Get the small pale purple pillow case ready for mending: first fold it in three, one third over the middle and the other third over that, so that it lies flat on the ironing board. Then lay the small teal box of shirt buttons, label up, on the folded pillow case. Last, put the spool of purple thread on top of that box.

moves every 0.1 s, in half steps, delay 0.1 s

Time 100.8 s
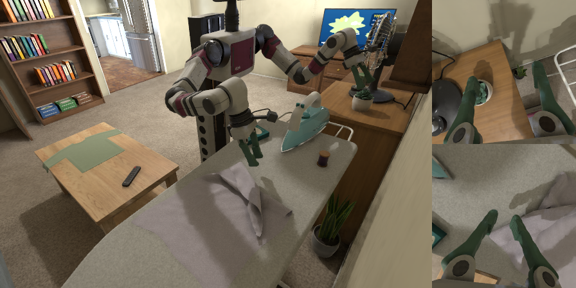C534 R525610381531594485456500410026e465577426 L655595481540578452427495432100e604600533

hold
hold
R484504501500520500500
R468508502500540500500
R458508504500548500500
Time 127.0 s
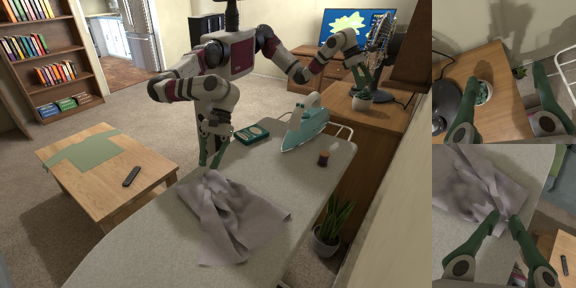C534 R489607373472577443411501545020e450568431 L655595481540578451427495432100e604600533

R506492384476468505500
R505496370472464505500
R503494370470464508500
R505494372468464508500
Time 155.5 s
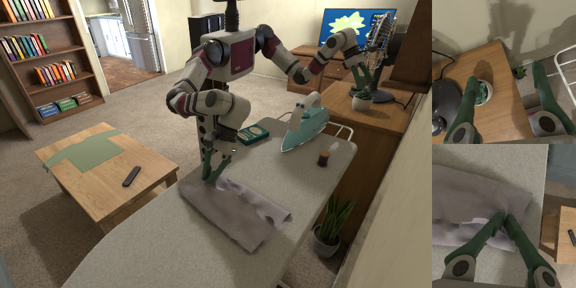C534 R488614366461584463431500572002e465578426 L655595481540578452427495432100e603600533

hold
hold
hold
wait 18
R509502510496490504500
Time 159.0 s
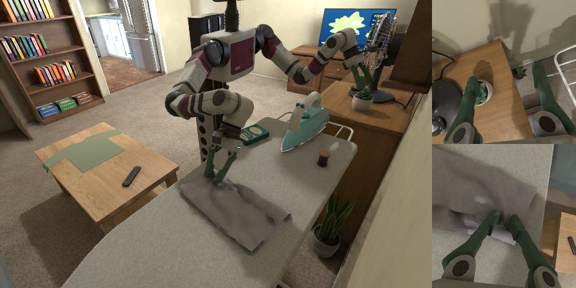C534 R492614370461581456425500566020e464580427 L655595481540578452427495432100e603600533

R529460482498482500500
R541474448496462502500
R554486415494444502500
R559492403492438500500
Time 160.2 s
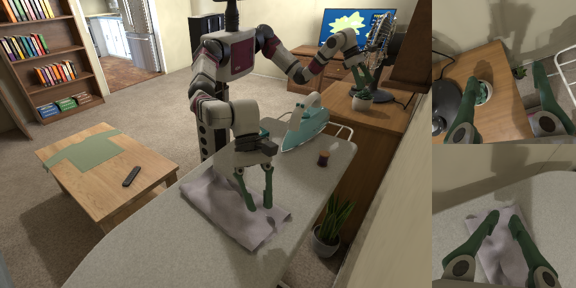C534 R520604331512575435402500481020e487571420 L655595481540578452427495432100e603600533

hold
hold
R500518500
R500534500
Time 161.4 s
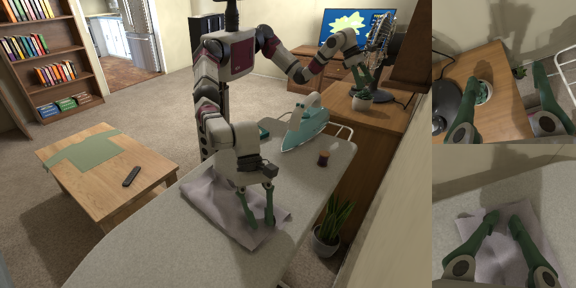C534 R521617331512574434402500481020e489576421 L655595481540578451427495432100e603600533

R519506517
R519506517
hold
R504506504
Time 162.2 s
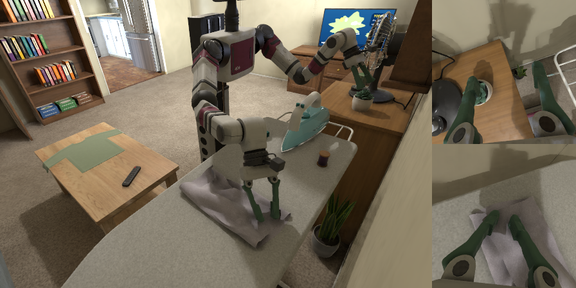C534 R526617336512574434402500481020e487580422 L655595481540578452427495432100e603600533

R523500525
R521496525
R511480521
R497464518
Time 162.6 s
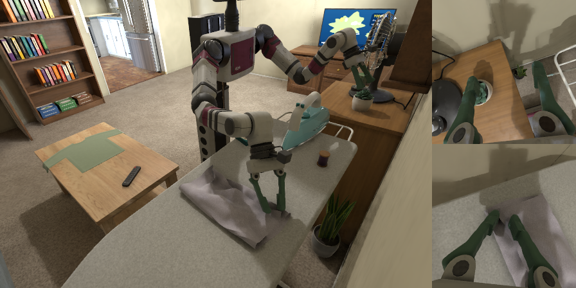C534 R531615341513574434402500481020e486582423 L655595481540578452427495432100e603600533

R481456521504500500500
R464460530510498501500
R434476538520498505500
R408492545528496505500
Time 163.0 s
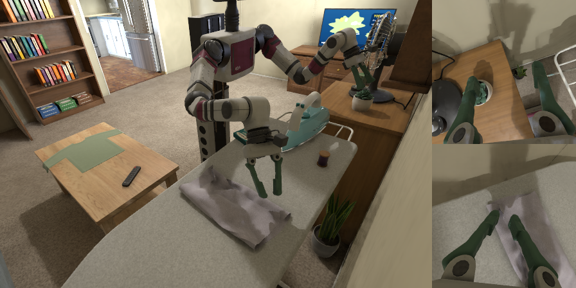C534 R527607346512576437402500481020e480579423 L655595481539578452427495432100e603600533

R396498550532496506500
R395496552532496506500
R398496549532496506500
R406498547530496506500
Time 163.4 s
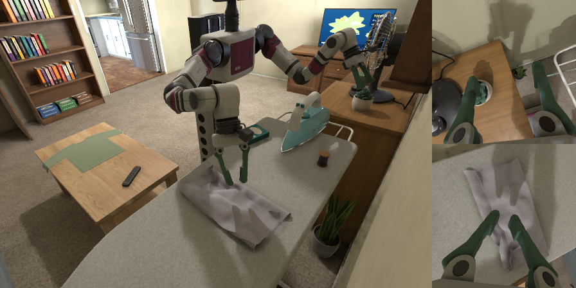C534 R505605356510589455402500478020e463571425 L654595481539578451426495432100e603600533

R422506540524498505500
R439514529518500503500
R459522518510500501500
R479526511
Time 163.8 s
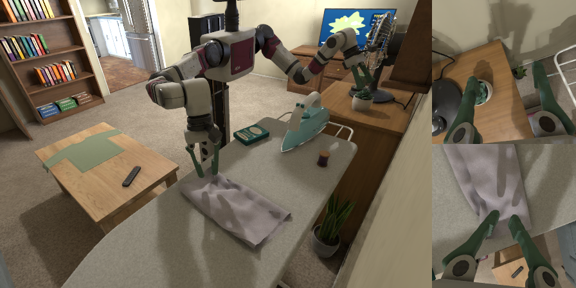C534 R487606365507596473403500476020e451563430 L655595481539578452427495432100e604600533

R490518505
hold
hold
hold
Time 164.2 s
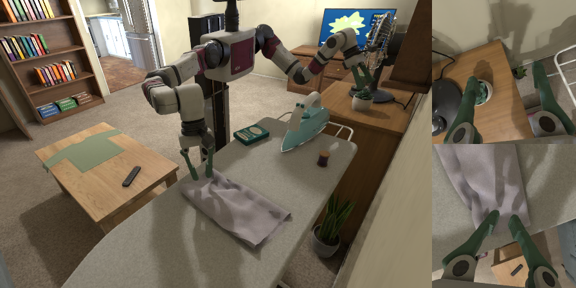C534 R485609366507596473403500476020e450563431 L655595481540578452427495432100e603600533

R502518504
R504534506
R506536508
R511532511
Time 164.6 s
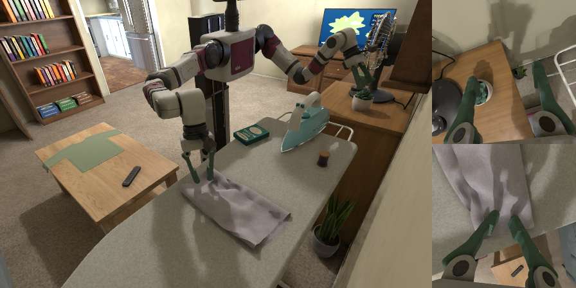C534 R486614367507596473403500476020e449565431 L655595481540578452427495432100e603600533

R517520519
R523508527
R526502531
R526500531
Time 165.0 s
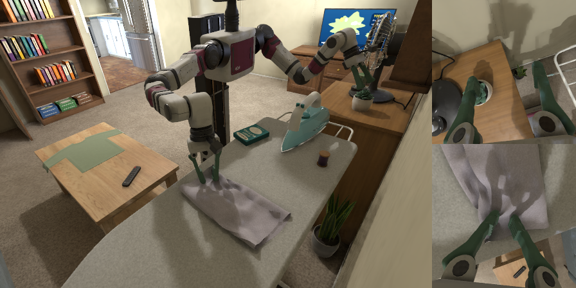C534 R490617372507596473403500476020e448567432 L655595481540578452427495432100e603600533

R526500531
R528498529
R528500529
R526496529
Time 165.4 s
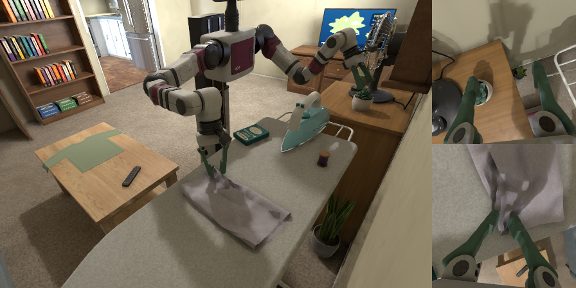C534 R496617378507596473403500476020e447566433 L655595481540578452427495432100e603600533

R515478517
R504462506
R500472502
hold
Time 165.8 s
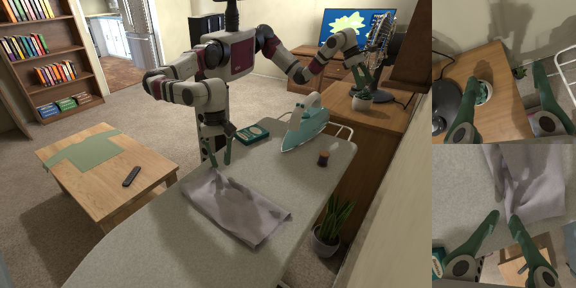C534 R498610382507596473403500476020e447563432 L655595481540578452427495432100e603600533

hold
hold
R500502500
R502498502500498500540
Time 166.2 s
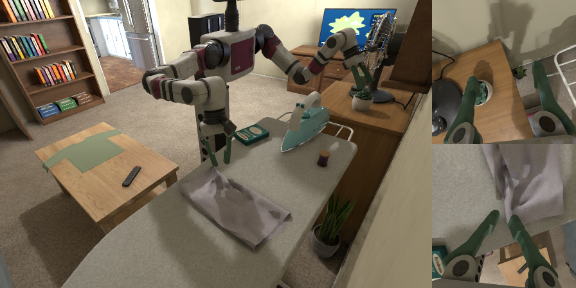C534 R498611382507596473403500476020e447563432 L655595481540578452427495432100e603600533

R513486509500486498540
R527474521498472496540
R546480534498452494540
R558492545496436492540
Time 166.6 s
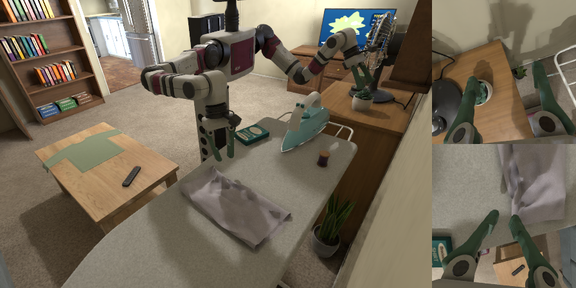C534 R504606386515596475411502455028e447559433 L655595481540578452427495432100e603600533

R565500551495432490540
R565500553497430488540
R559500555497428488540
R551500557497430488540
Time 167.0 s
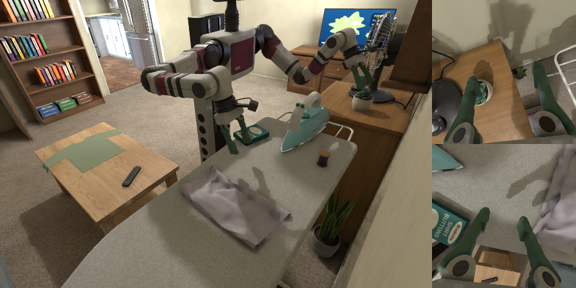C534 R518606398533593485447505416064e447562433 L655595481540578452427495432100e603600533

R543500562497430488536
R534500566495430490500
R526502571495430490500
R520502571497430490500
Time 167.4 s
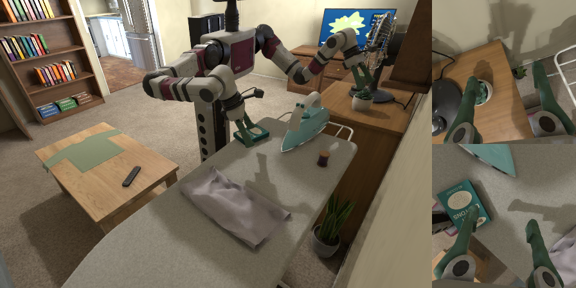C534 R526605413544590503498504400099e447566433 L655595481540578452427495432100e603600533

R516502569497432490500
R514502567497436490500
R511508557500450492500
R510518544500466496500
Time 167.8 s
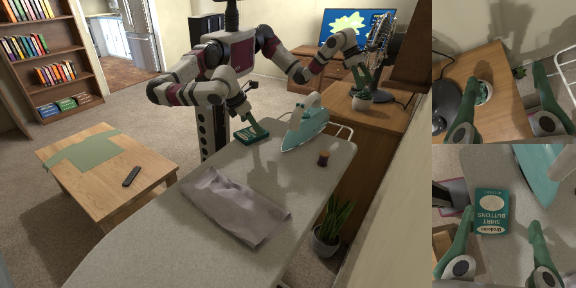C534 R529606427544587522544501410100e449573432 L655595481540578452427495432100e603600533

R512524529500482498500
R511524519
R505516510
hold
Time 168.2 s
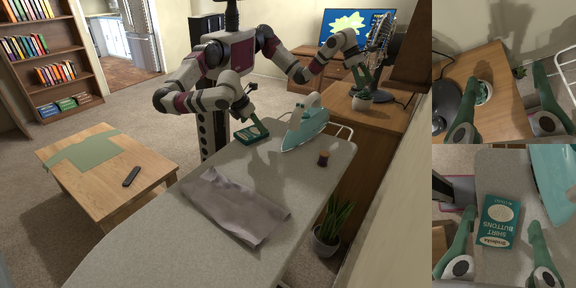C534 R531610432543586526551500414100e452580433 L655595481540578452427495432100e603600533

R500502500
hold
hold
R500516502500498500500
R498530504
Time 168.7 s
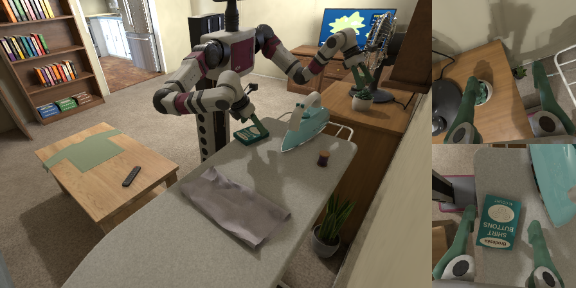C534 R531610432543587526551500414100e452580433 L655595481540578452427495432100e603600533

R498534506500498500500
R500530504
R500518502
hold
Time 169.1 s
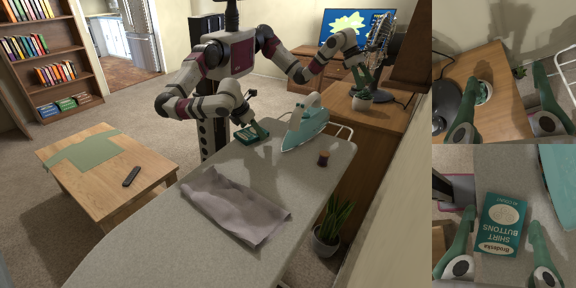C534 R531617433543586527553500415100e452586435 L655595481540578452427495432100e603600533

hold
R500502500500500500473
hold
hold
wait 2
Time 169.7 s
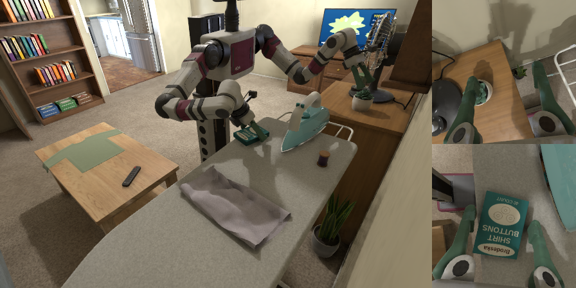C534 R531617433543586527552500415095e452586435 L655595481540578452427495432100e603600533

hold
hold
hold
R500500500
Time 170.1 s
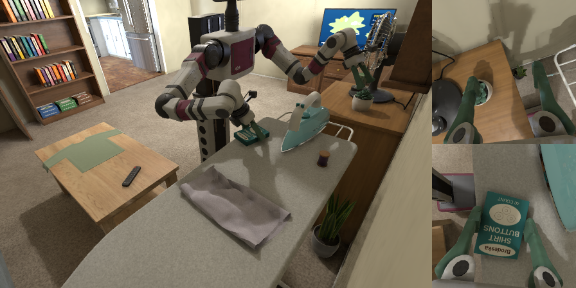C534 R531617433543586527552500415079e452586435 L655595481540578452427495432100e603600533

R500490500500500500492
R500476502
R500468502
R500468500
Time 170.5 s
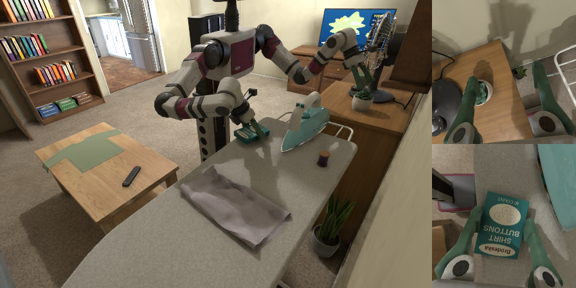C534 R531614433543586527552500415078e452584434 L655595481540578452427495432100e603600533

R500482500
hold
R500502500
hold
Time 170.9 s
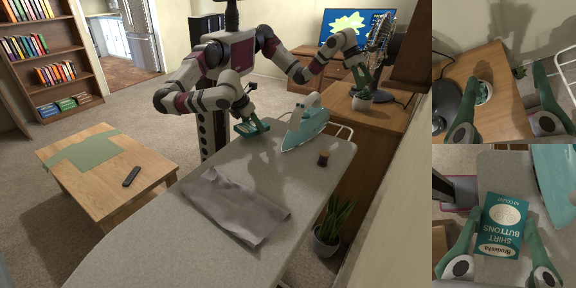C534 R531610433543586527553500415080e452580432 L655595481540578452427495432100e603600533

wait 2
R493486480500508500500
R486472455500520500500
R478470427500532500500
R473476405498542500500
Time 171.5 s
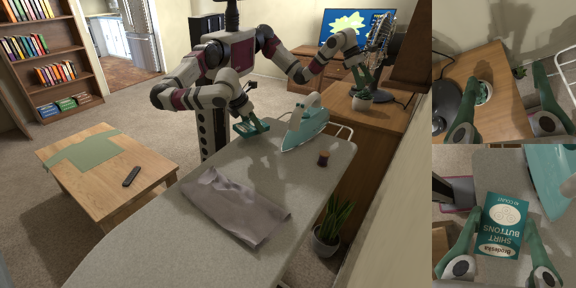C534 R529606428544586524546501411080e450574432 L655595481539578452427495432100e603600533

R470486395498548500500
R468496390498550500500
R468500388498552500500
R466502388498552500500
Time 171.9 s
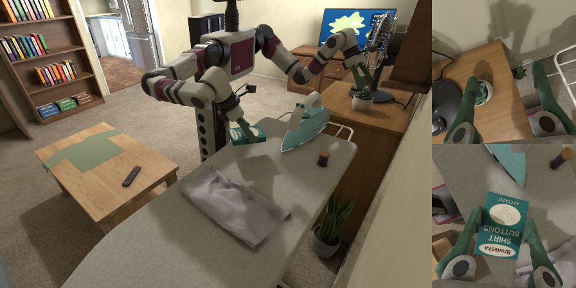C534 R523602405550586507513501401078e446564433 L655595481540578451426495432100e603600533

R466506388498552500500
R466510388498552502500
R466512388498552502500
R466514390498552502500
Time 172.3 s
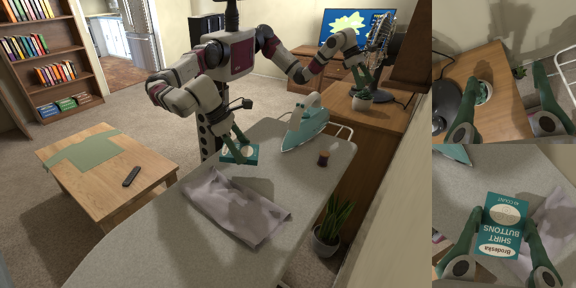C534 R514603377548587486469501405078e453569430 L655595481540578452427495432100e603600533

R468514392498550502500
R471514401498546500500
R478516423498538500500
R483520447498528502500
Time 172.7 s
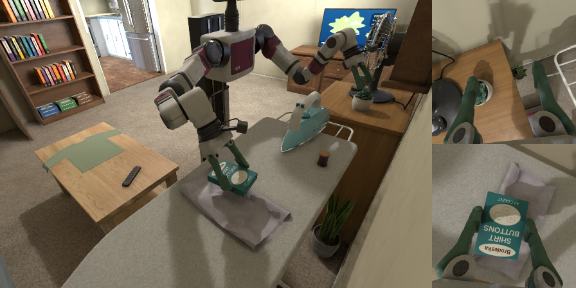C534 R508605356541587472441502419078e462571425 L655595481540578452427495432100e603600533

R490522470498516502500
R497524486
R500528496
R500530498
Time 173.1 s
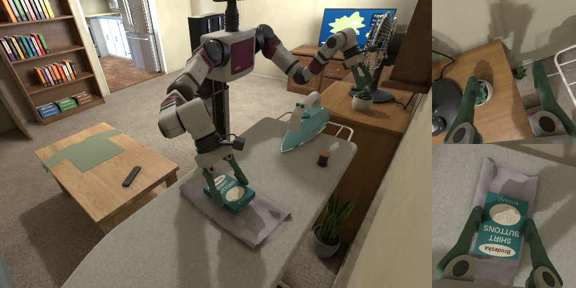C534 R505610348536587466430501428078e468571423 L655595481540578452427495432100e603600533

R502530500
R502528502
R500516502
R500508502
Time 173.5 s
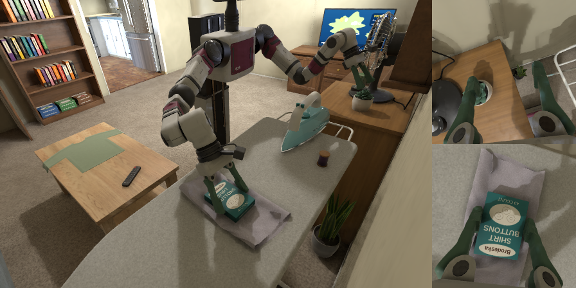C534 R505615348536586465430500428078e469574424 L655595481540578452427495432100e603600533

hold
hold
hold
hold
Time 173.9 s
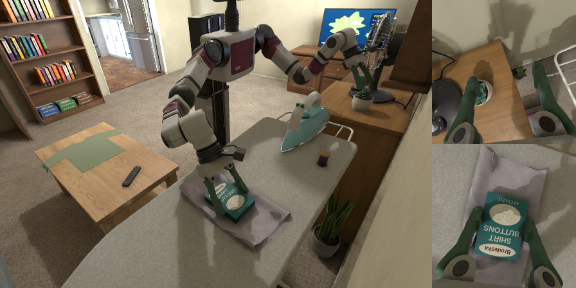C534 R505616348536587466431500428078e469575424 L655595481540578452427495432100e603600533

R500504500500500500522
hold
hold
hold
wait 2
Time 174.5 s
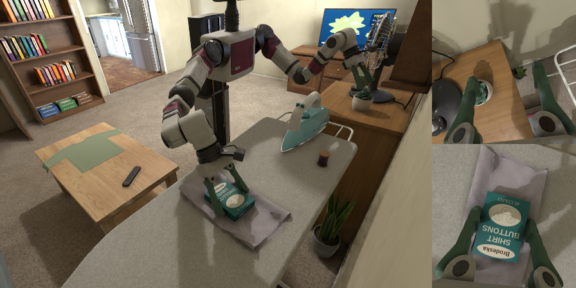C534 R505616348536587466431500428086e469575424 L655595481540578452427495432100e603600533

hold
hold
R498496500
R496476502
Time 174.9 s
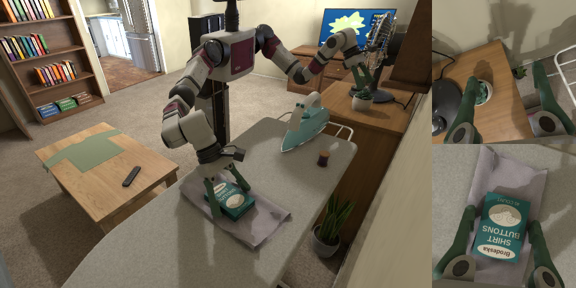C534 R505616348536587466431500428100e469575424 L655595481540578452427495432100e603600533

R496454508500500500460
R507446516500500502460
R525450521502498502460
R562470533504498504500
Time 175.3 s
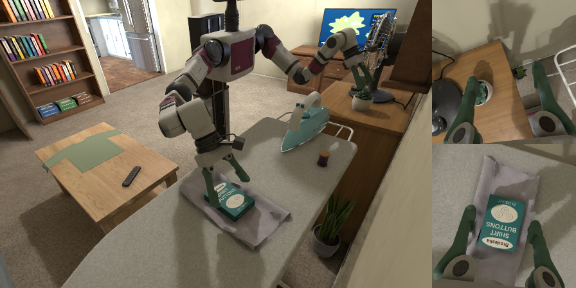C534 R505608350536587465430500428100e466571424 L655595481540578452427495432100e603600533

R594488545504498506462
R611494550506496506500
R615494552506496506500
R613496554506496506500
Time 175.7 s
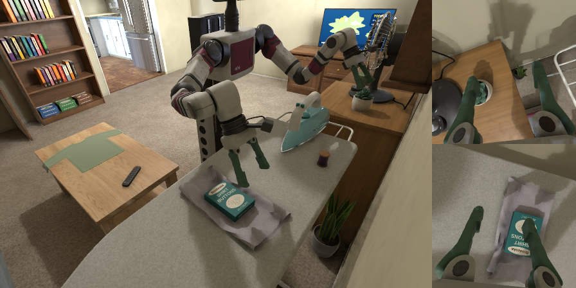C534 R527603360533589469432500427067e477574422 L655595481540578452427495432100e603600533

R611496554506496504500
R613494552506496504500
R613494552506496506500
R611496552506496506500
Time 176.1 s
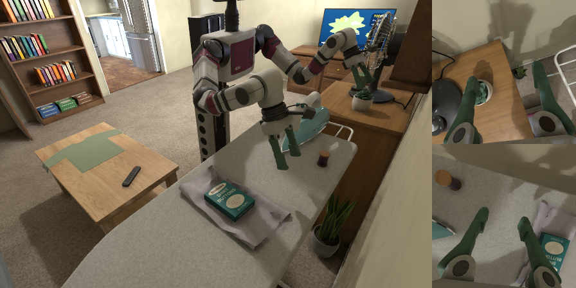C534 R552601373530592474434500425059e497576422 L654595481540578452427495432100e603600533

R605498551504496506500
R586504544504498504500
R566512533502498502500
R545522522
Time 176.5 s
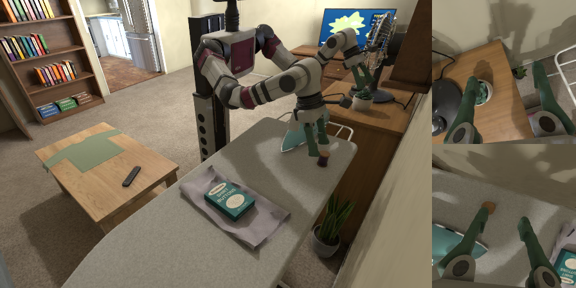C534 R574601383526594478436500424059e515575426 L655595481540578452427495432100e603600533

R527524513
R512518505
hold
hold
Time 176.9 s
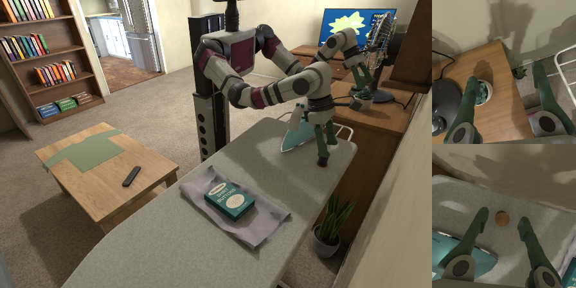C534 R579605385526594478436500423059e518577427 L655595481540578452427495432100e603600533

hold
R500516500
R500532500
R502540500
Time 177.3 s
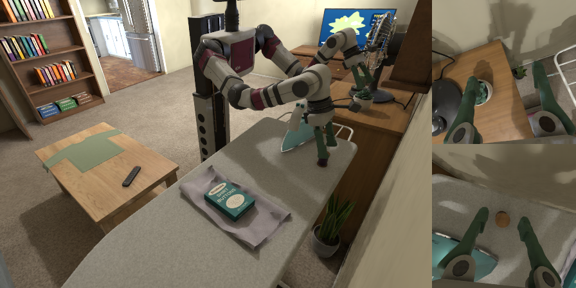C534 R579607386526594478436500423059e517578428 L655595481540578452427495432100e603600533

R502540500
R502536500
R500530502
R500518502
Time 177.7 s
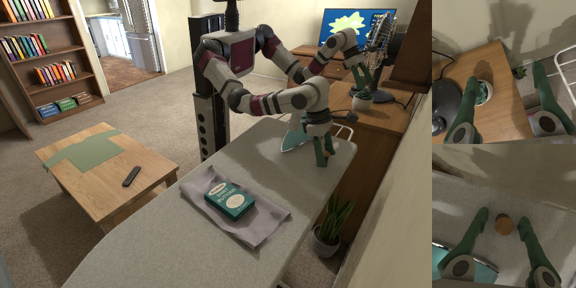C534 R579616386526594478436500423059e517583429 L655595481540578452427495432100e603600533

R500508500
hold
R500502500500500500460
R500500500500500500460
R500500500500500500460
hold
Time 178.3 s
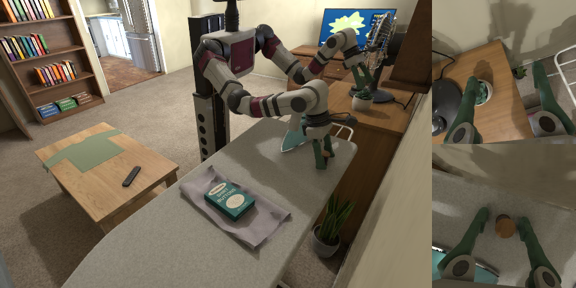C534 R580617386526594478436500423059e517583429 L655595481540578452427495432100e603600533

hold
R500502500500500500462
hold
hold
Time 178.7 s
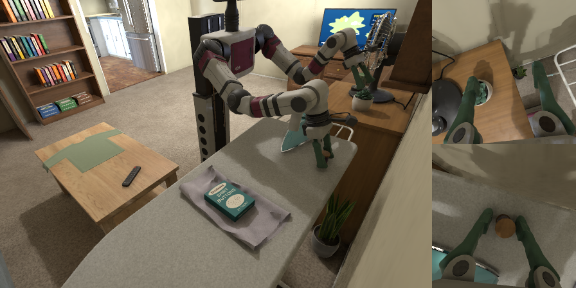C534 R579617385526594478436500423034e517583429 L655595481540578452427495432100e603600533

hold
hold
R500500502
R500488500
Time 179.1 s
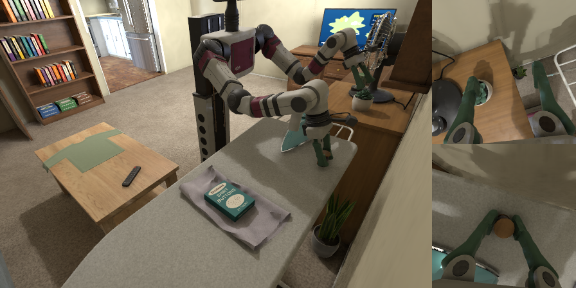C534 R580617386526594478436500423025e517583429 L655595481540578452427495432100e603600533

R498476500
R498468500
R500468500
R500482502
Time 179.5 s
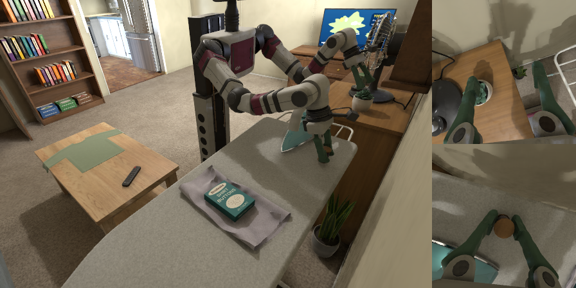C534 R579611385526594478436500423025e517580428 L655595481540578452427495432100e603600533

hold
R500502500
hold
R498498498
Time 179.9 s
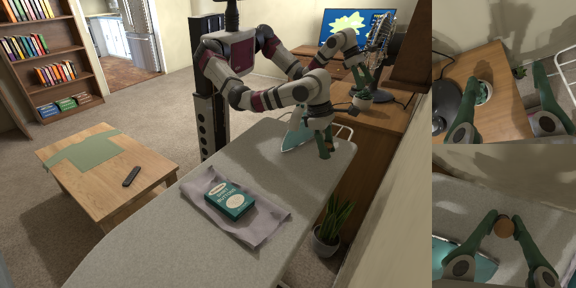C534 R579609386526594478436500423025e517579428 L655595481540578452427495432100e603600533

R484484493500502500500
R463470484500506500500
R434474469502512500500
R408486457502518500500
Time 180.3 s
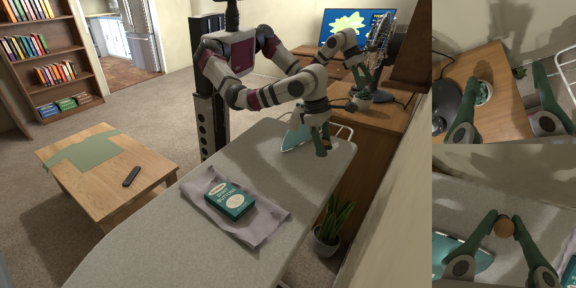C534 R574605383526594477433500425025e515578426 L655595481539578452427495432100e603600533

R397494451500520500500
R395498449500520502500
R397500451500520502500
R397502453500522500500
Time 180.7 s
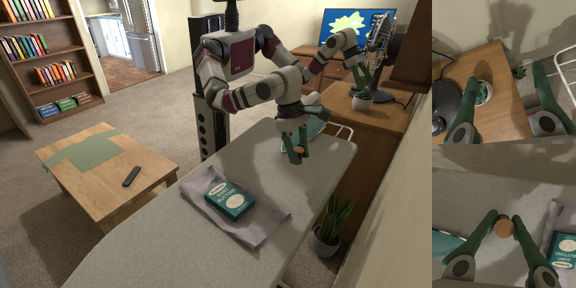C534 R548603370521594474422500438025e495575421 L654595481539578451426495432100e603600533

R397502451500522500500
R395502451500520500500
R395504451500520500500
R397506451498520502500
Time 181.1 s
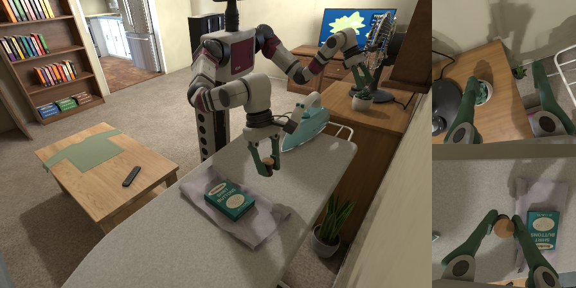C534 R528603361518594471414501450025e485572421 L655595481539578451427495432100e604600533

R406506455498518502500
R418506462498516500500
R441508473498512500500
R463514482500508502500
